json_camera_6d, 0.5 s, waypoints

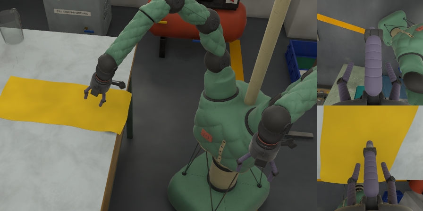R -277 -35 1576, -34 51 79, -61 -76 24, 69. L 311 203 1165, -4 68 74, -64 -58 50, 102. Camera 2027, 4 -68 -73
{"right": {"position": [-0.277, -0.035, 1.576], "rotation": [-0.721, 0.399, -0.566, -0.605, -0.760, 0.236], "gripper": 0.069}, "left": {"position": [0.311, 0.203, 1.165], "rotation": [-0.765, 0.454, -0.457, -0.643, -0.581, 0.499], "gripper": 0.102}}

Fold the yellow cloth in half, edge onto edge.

{"right": {"position": [-0.186, -0.031, 1.556], "rotation": [-0.382, 0.616, -0.689, -0.777, -0.618, -0.121], "gripper": 0.060}, "left": {"position": [0.311, 0.203, 1.165], "rotation": [-0.765, 0.453, -0.458, -0.643, -0.581, 0.499], "gripper": 0.102}}
